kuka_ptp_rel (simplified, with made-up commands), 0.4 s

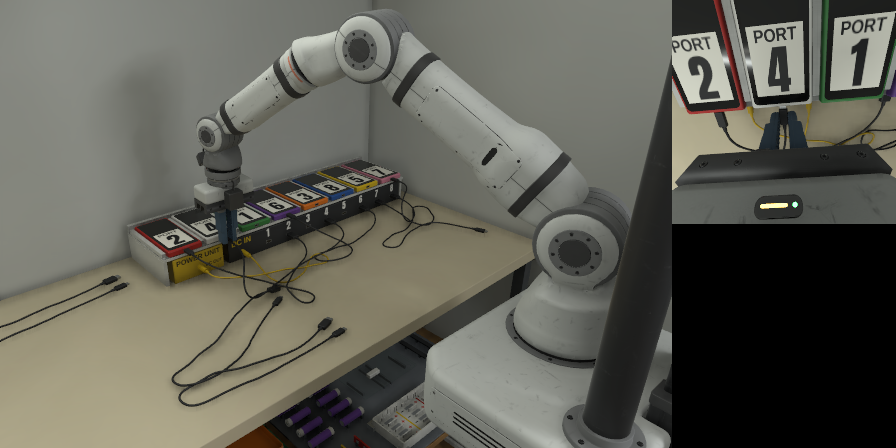R joints -18 50 75 -1 54 17, 692 203 79, 3 0 -100, 3 -100 0, 11. Torso joints 544. Base. Camera -250 708 600, 69 -58 -43, -65 -76 0

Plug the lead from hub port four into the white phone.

PTP_REL {A1 0.07, A2 0.54, A3 -1.05, A4 0.02, A5 0.54, A6 -0.08}
GRIP(0.0)
